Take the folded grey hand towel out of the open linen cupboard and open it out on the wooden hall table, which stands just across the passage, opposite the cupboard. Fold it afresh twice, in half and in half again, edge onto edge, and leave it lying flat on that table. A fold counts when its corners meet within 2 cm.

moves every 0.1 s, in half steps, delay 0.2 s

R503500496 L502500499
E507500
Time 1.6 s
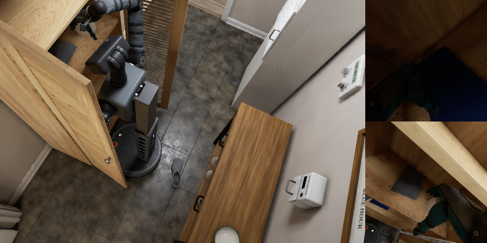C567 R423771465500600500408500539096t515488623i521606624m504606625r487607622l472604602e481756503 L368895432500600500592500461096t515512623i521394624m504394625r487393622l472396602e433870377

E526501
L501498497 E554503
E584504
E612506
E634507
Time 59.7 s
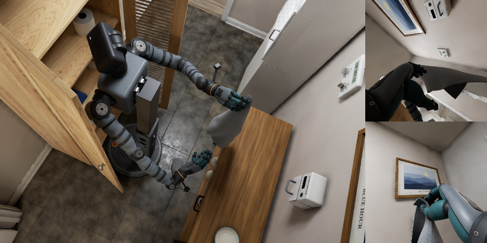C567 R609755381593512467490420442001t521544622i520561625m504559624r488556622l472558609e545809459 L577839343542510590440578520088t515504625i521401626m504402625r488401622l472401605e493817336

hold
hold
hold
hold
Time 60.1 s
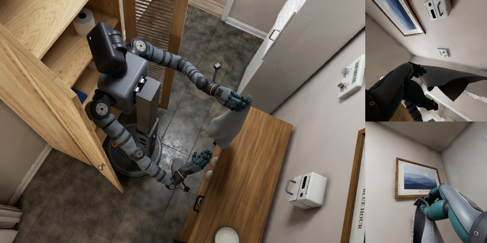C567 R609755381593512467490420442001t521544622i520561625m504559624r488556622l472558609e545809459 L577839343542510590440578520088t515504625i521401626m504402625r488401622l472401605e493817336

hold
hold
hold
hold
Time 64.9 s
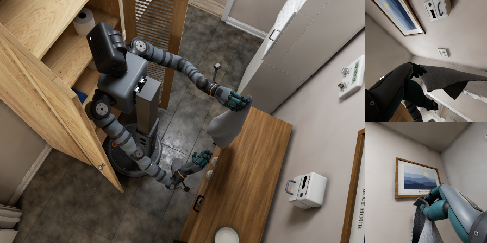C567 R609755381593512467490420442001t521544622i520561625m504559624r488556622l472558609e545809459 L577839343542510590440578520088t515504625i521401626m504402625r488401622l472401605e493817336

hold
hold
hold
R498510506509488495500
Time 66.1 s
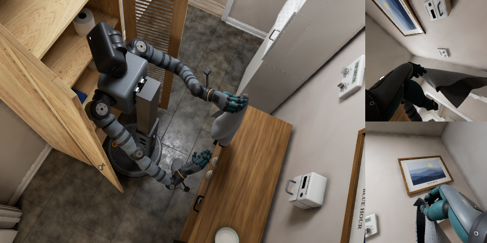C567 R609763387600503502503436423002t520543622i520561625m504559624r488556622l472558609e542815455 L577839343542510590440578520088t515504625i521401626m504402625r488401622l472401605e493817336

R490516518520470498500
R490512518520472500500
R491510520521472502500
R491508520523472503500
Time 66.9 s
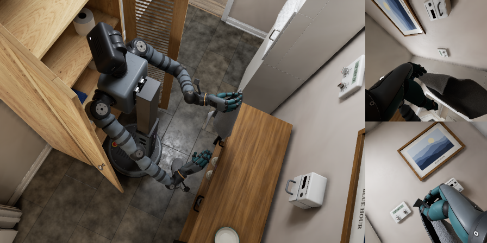C567 R605769396590495544539464415002t519542622i520560625m504559624r488556622l472558609e542814451 L577839343542510590440578520088t515504625i521401626m504402625r488401622l472401605e493817336

R490498520522478514500
R490496520524480515500
R488494519525480517500
R487494516524482521500
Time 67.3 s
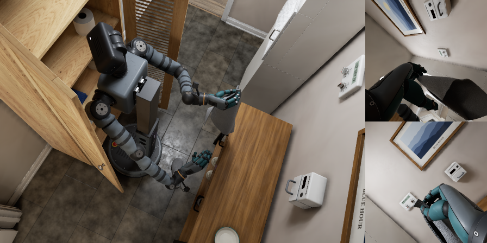C567 R603769401581494558557484419003t519542623i520560625m504559624r488556622l472558609e543811448 L577839343542510590440578520088t515504625i521401626m504402625r488401622l472401605e493817336

R486492513521486522500e504484476
R490494509512492514500
R496498505503496503500
hold
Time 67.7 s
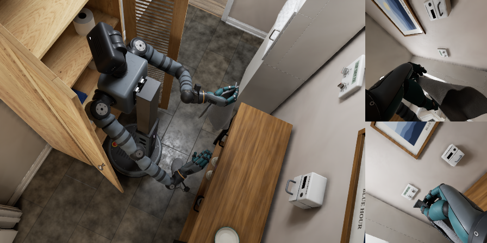C567 R600767404575494566566508426003t518542623i521560625m504559624r488556622l472558609e544808444 L577839343542510590440578520088t515504625i521401626m504402625r488401622l472401605e493817336

hold
hold
hold
R497498503
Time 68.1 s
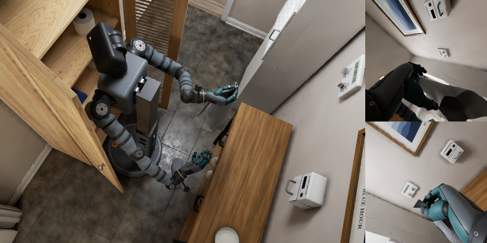C567 R601767404574494567567508426003t518542623i521560625m504559624r488556622l472558609e544808444 L577839343542510590440578520088t515504625i521401626m504402625r488401622l472401605e493817336

hold
R498498504
R498498504
hold
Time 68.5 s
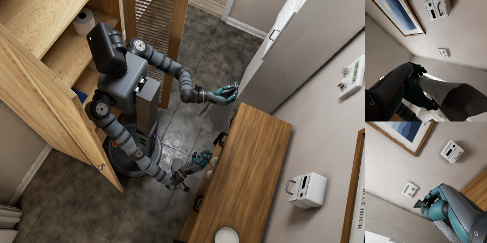C567 R601767404574494567567508426003t518542623i521560625m504559624r488556622l472558609e544808444 L577839343542510590440578520088t515504625i521401626m504402625r488401622l472401605e493817336

hold
hold
hold
hold
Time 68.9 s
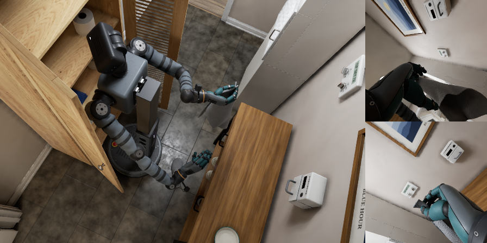C567 R601767404574494567567507426003t518542623i521560625m504559624r488556622l472558609e544808444 L577839343542510590440578520088t515504625i521401626m504402625r488401622l472401605e493817336

hold
hold
hold
hold
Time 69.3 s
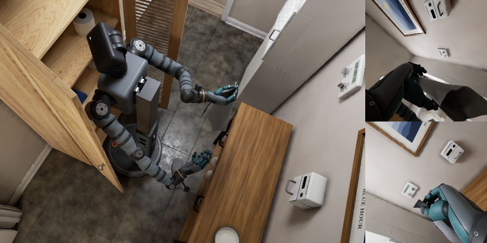C567 R601767404574494567567507426003t518542623i521560625m504559624r488556622l472558609e544808444 L577839343542510590440578520088t515504625i521401626m504402625r488401622l472401605e493817336

hold
hold
hold
hold
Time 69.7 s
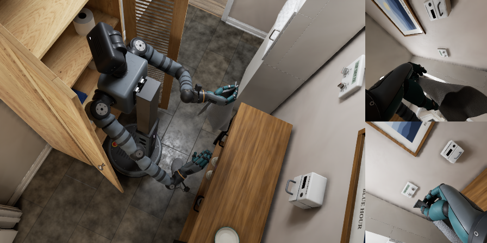C567 R601767404574494567567507426003t518542623i521560625m504559624r488556622l472558609e544808444 L577839343542510590440578520088t515504625i521401626m504402625r488401622l472401605e493817336

hold
hold
hold
hold
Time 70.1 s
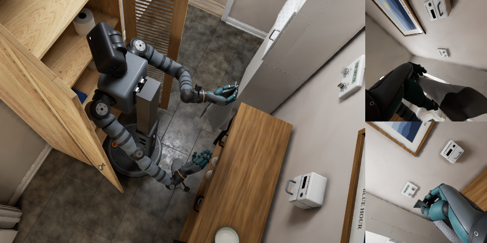C567 R601767404574494567567507426003t518542623i521560625m504559624r488556622l472558609e544808444 L577839343542510590440578520088t515504625i521401626m504402625r488401622l472401605e493817336

hold
hold
hold
hold
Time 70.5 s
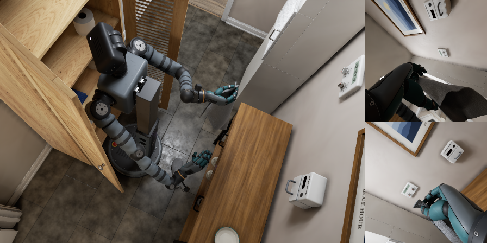C567 R601767404574494567567507426003t518542623i521560625m504559624r488556622l472558609e544808444 L577839343542510590440578520088t515504625i521401626m504402625r488401622l472401605e493817336

hold
hold
hold
hold
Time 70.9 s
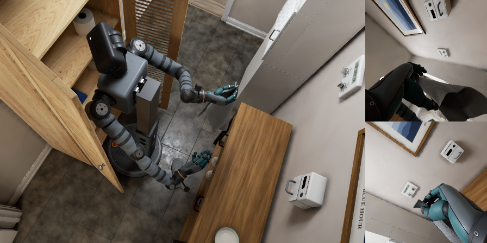C567 R601767404574494567567507426003t518542623i521560625m504559624r488556622l472558609e544808444 L577839343542510590440578520088t515504625i521401626m504402625r488401622l472401605e493817336

hold
hold
hold
hold
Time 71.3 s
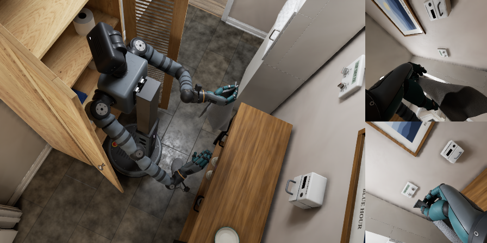C567 R601767404574494567567507426003t518542623i521560625m504559624r488556622l472558609e544808444 L577839343542510590440578520088t515504625i521401626m504402625r488401622l472401605e493817336

hold
hold
hold
hold
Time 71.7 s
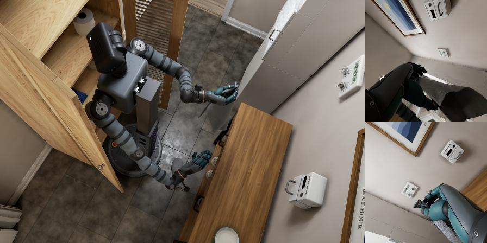C567 R601767404574494567567507426003t518542623i521560625m504559624r488556622l472558609e544808444 L577839343542510590440578520088t515504625i521401626m504402625r488401622l472401605e493817336

hold
hold
hold
hold
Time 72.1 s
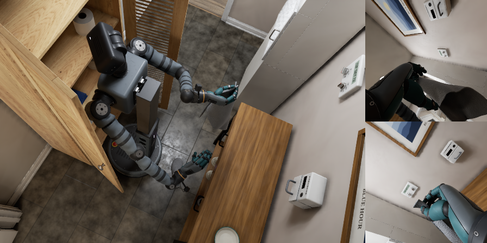C567 R601767404574494567567507426003t518542623i521560625m504559624r488556622l472558609e544808444 L577839343542510590440578520088t515504625i521401626m504402625r488401622l472401605e493817336

hold
hold
hold
hold
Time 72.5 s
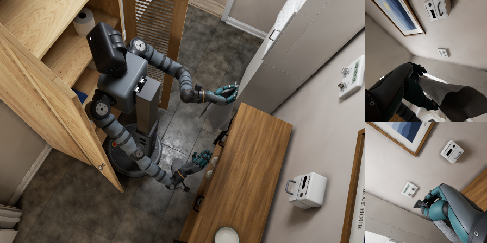C567 R601767404574494567567507426003t518542623i521560625m504559624r488556622l472558609e544808444 L577839343542510590440578520088t515504625i521401626m504402625r488401622l472401605e493817336

hold
hold
hold
hold
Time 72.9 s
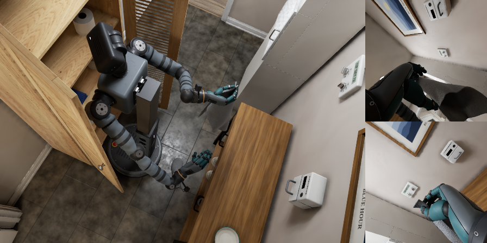C567 R601767404574494567567507426003t518542623i521560625m504559624r488556622l472558609e544808444 L577839343542510590440578520088t515504625i521401626m504402625r488401622l472401605e493817336

hold
hold
hold
hold
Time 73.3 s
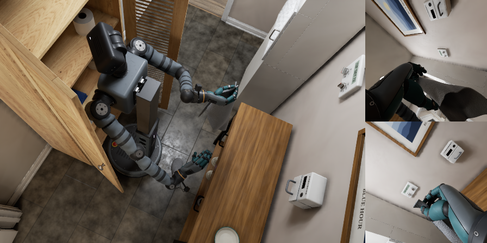C567 R601767404574494567567507426003t518542623i521560625m504559624r488556622l472558609e544808444 L577839343542510590440578520088t515504625i521401626m504402625r488401622l472401605e493817336

hold
hold
hold
hold
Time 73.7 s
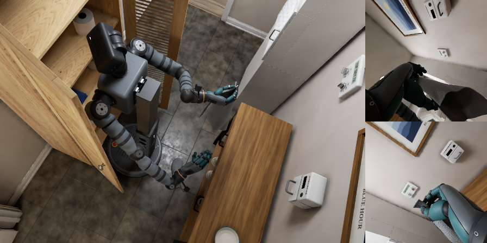C567 R601767404574494567567507426003t518542623i521560625m504559624r488556622l472558609e544808444 L577839343542510590440578520088t515504625i521401626m504402625r488401622l472401605e493817336

hold
hold
hold
hold
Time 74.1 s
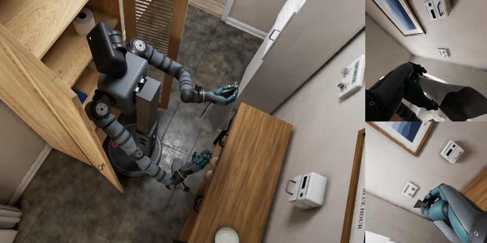C567 R601767404574494567567507426003t518542623i521560625m504559624r488556622l472558609e544808444 L577839343542510590440578520088t515504625i521401626m504402625r488401622l472401605e493817336

hold
hold
hold
hold
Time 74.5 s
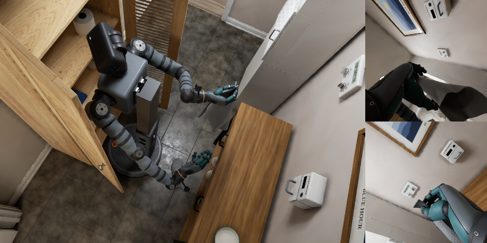C567 R601767404574494567567507426003t518542623i521560625m504559624r488556622l472558609e544808444 L577839343542510590440578520088t515504625i521401626m504402625r488401622l472401605e493817336

hold
hold
hold
hold
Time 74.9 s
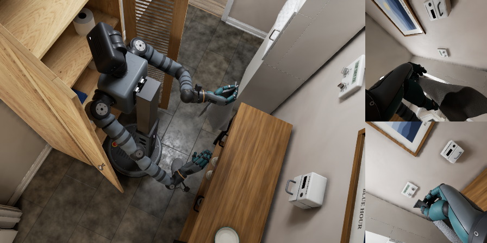C567 R601767404574494567567507426003t518542623i521560625m504559624r488556622l472558609e544808444 L577839343542510590440578520088t515504625i521401626m504402625r488401622l472401605e493817336

hold
hold
hold
L499496508502500501500
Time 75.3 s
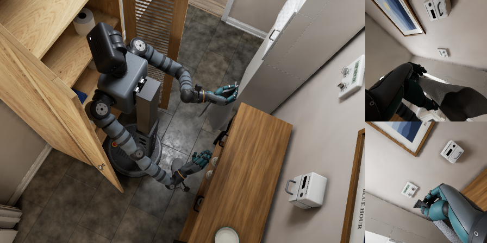C567 R601767404574494567567507426003t518542623i521560625m504559624r488556622l472558609e544808444 L577839343542510590440578520088t515504625i521401626m504402625r488401622l472401605e493817336

L505496519505498504500
L512496533510496508500e500500500
L517500548515496515500e494502489
L516510559521494522500e493498495
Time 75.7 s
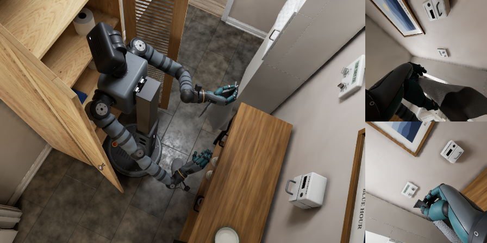C567 R601767404574494567567507426003t518542623i521560625m504559624r488556622l472558609e544808444 L579839345541508591439576521088t515504625i521401626m504402625r488401622l472401605e494817337

L514520571524494530500e496502498
L507534581526492537500e494500498
L495546585525492543500e496502494
L483556582524492547500e495502496
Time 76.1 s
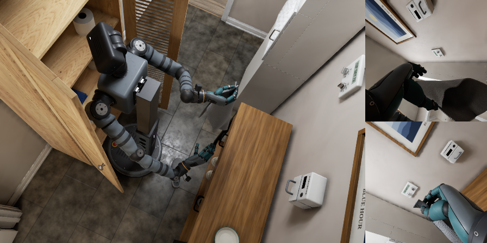C567 R601767404574494567567507426003t518542623i521560625m504559624r488556622l472558609e544808444 L583843361535499594422554530088t515504625i521401626m504402625r488401622l472401605e492817335

L473562575522492546500e496502498
L468558565517494542500e498502499
L469546548511494535500e499500497
L477530529506496522500
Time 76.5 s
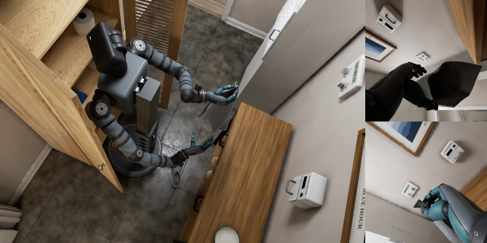C567 R601767404574494567567507426003t518542623i521560625m504559624r488556622l472558609e544808444 L578856378531494595407519532088t515504625i521401626m504402625r488401622l472401605e490818333

L488512512502498510500
hold
hold
hold
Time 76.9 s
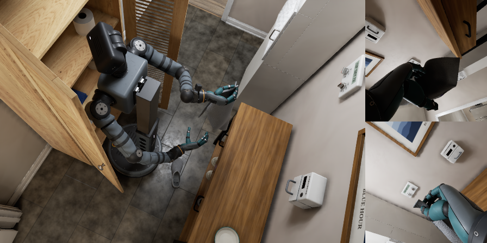C567 R601767404574494567567507426003t518542623i521560625m504559624r488556622l472558609e544808444 L576860381530494595405508530088t515504625i521401626m504402625r488401622l472401605e490818333

hold
hold
L495498502
L494496504
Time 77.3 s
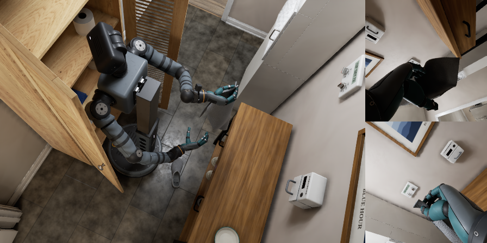C567 R601767404574494567567507426003t518542623i521560625m504559624r488556622l472558609e544808444 L576860381530494595405508530088t515504625i521401626m504402625r488401622l472401605e490818333

hold
hold
hold
hold
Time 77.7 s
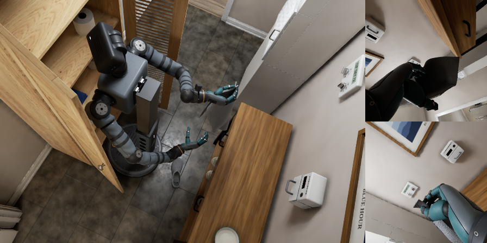C567 R601767404574494567567507426003t518542623i521560625m504559624r488556622l472558609e544808444 L575860382530494595405508530088t515504625i521401626m504402625r488401622l472401605e489818332

hold
hold
L501492533497500503500t500497500i500503500m500503500r500503500l500501501
L508486564491500505500t500496500i500502500m500502500r500506500l501505502
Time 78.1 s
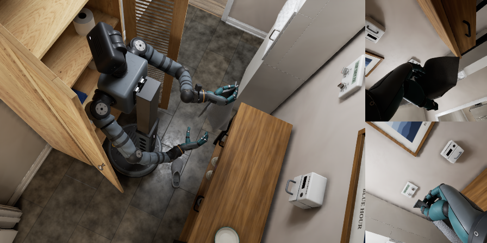C567 R601767404574494567567507426003t518542623i521560625m504559624r488556622l472558609e544808444 L575860382530494595405508530088t515504625i521401626m504402625r488401622l472401605e489818332

L509484576489500506500t500484501i500508501m500505500
L509486571491500507500t500498500i500503500m500504500l500501501
L509488562491500507500t500498499i500504500m500505500r500505500l499502501
L509490556490500509500t500499499i500504499m500505500r500505500l499505501
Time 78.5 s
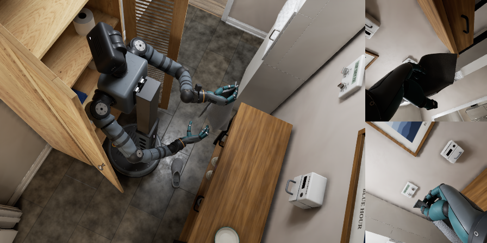C567 R601767404574494567567507426003t518542623i521560625m504559624r488556622l472558609e544808444 L578858394530501595405506530075t515496625i521406626m504405625r488407622l473408608e491817334

L510492548492500510500t500494499i500508499m500505500r500505500l500504501
L511494541492500508500t500495500i500505500m500507500r500505500l500505501
L510494537493502506500t500496500i500505500m500505500r500505500l500506500
L509494534494502504500t500496500i500506500m500505500r500505500l500506500
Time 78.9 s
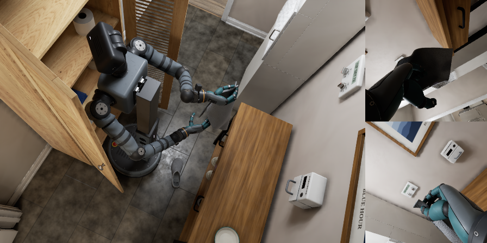C567 R601767404574494567567507426003t518542623i521560625m504559624r488556622l472558609e544808444 L581856407529510595404501529064t515492624i521414625m504412625r488413622l472411609e494818338

L504498521497500503500t500496500i500505500m500505500r500505500
Li500502500m500501500
Lt500486499i500506500m500504500
Lt500499500i500501500m500502500
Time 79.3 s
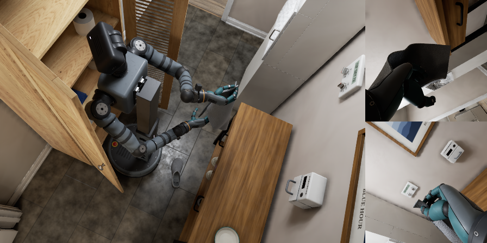C567 R601767404574494567567507426003t518542623i521560625m504559624r488556622l472558609e544808444 L583856412529513595404499530055t515488624i521419625m504418625r488419622l472417609e494820341

Lt500494500i500504500m500503500
Lt500506500i500497500m499500500
Li500498500m500499500
L497498501t500496500i500505500m500505500r500506500l500507500
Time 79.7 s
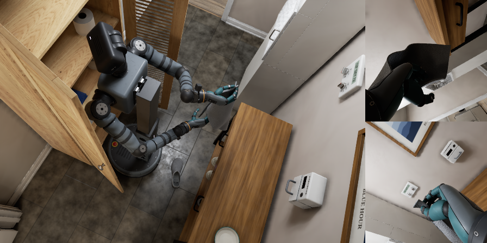C567 R601767404574494567567507426003t518542623i521560625m504559624r488556622l472558609e544808444 L583856411529513595404500530046t515483624i521422625m504420625r488419622l472417609e494820341

Lt500489500i500512500m500511500r500511500l500512500
L500498500t500488500i500512500m500512500r500512500l500513500
L500498500t500489500i500512500m500512500r500512500l500513500
Lt500497500i500505500m500505500r500505500l500505500
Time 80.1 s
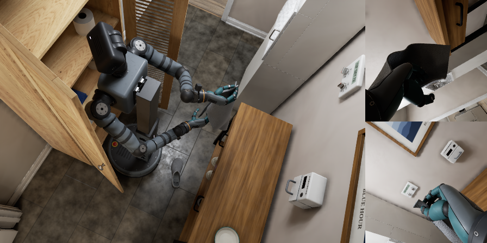C567 R601767404574494567567507426003t518542623i521560625m504559624r488556622l472558609e544808444 L583856411529513595404499530036t515478624i521429625m504427625r488427622l472426609e495819341

Lt500497500i500505500m500505500r500505500l500505500
Lt500497500i500506500m500505500r500505500l500505500
Lt500496500m500505500r500505500
Lt500496500i500506500m500505500r500505500l500505500
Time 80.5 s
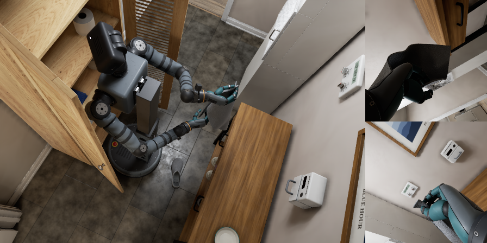C567 R601767404574494567567507426003t518542623i521560625m504559624r488556622l472558609e544808444 L583856411529513595404500530021t515472624i521437626m504435625r488435622l472435609e495819341

Lt500495500i500506500m500506500r500505500l500505500
L497498501t500495500i500506500r500505500l500505500
Lt500495500i500506500m500506500r500505500l500505500
Lt499495500i500506499m500506500r500505500l501505500
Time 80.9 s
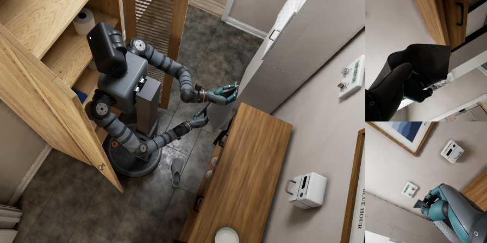C567 R601767404574494567567507426003t518542623i521560625m504559624r488556622l472558609e544808444 L583856411529513595404500530009t515467624i521444626m504442626r488442622l472442609e495819341

Lt499495500i500507499m500506500r500505500l501505500
Lt499493499m500507499r500506500l500505500
Lt500494498i500504498m500503498r500506500l500504500
Lt501486496i499508497m501505497
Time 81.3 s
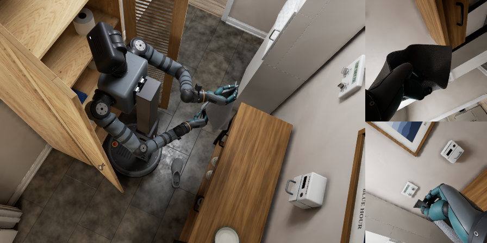C567 R601767404574494567567507426003t518542623i521560625m504559624r488556622l472558609e544808444 L583856411529513595404500530002t515465626i521449626m504448627r488449622l473448609e495819341

Lt501479493i499511496m501507497
Lt502477492i498512495m501507497
hold
hold
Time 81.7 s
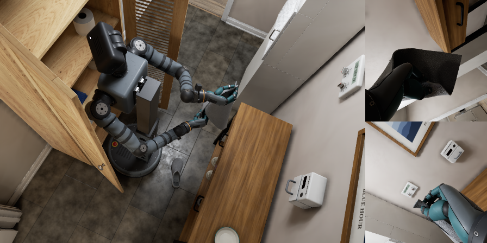C567 R601767404574494567567507426003t518542623i521560625m504559624r488556622l472558609e544808444 L583856411529513595404500530001t516465625i522450626m504448627r488453622l472451609e495819341

hold
hold
L496500500
hold
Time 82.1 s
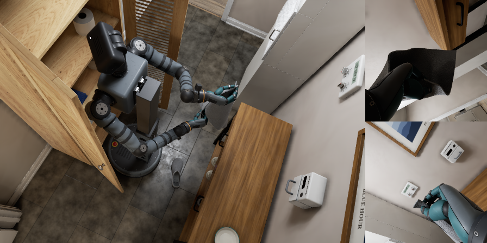C567 R601767404574494567567507426003t518542623i521560625m504559624r488556622l472558609e544808444 L583856411529513595404500530001t515464625i520448626m504448627r488453622l472451609e495819341

hold
hold
hold
hold
